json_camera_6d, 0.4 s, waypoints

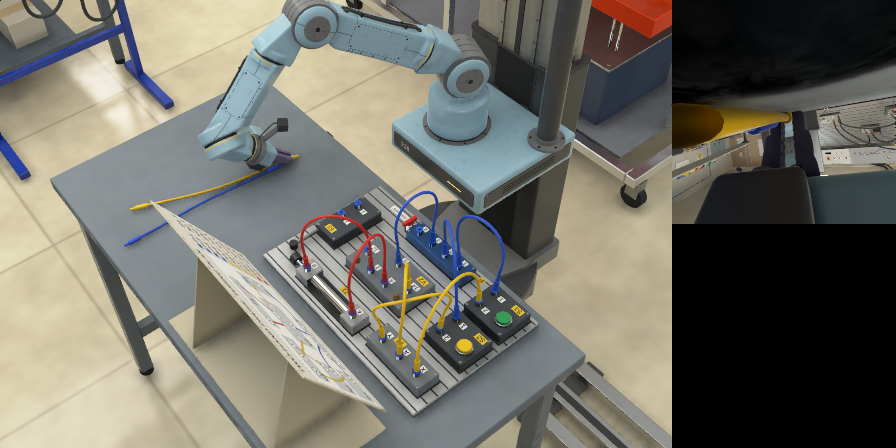R -114 -153 2015, 72 15 68, -45 -64 62, 9. Base. Camera 1398, -5 -67 -74
{"arm": {"position": [-0.114, -0.153, 2.015], "rotation": [-0.530, 0.752, 0.392, -0.455, -0.642, 0.618], "gripper": 0.009}, "base": [0.000, 0.000, 0.000]}

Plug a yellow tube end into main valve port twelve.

{"arm": {"position": [-0.138, -0.239, 1.909], "rotation": [-0.737, 0.668, 0.100, -0.423, -0.572, 0.703], "gripper": 0.000}, "base": [0.000, 0.000, 0.000]}
